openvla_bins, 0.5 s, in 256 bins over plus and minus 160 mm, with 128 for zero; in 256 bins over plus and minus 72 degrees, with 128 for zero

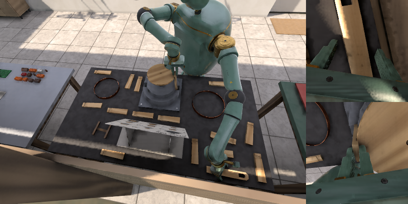R 140 -184 931, 18 53 83, -97 -4 24, 11. L 391 390 823, 47 68 56, -57 72 -40, 73. Base. Camera 943, -6 -52 -85

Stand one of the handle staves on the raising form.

128 128 128 128 128 128 52 128 128 128 128 128 128 66 128 128 128
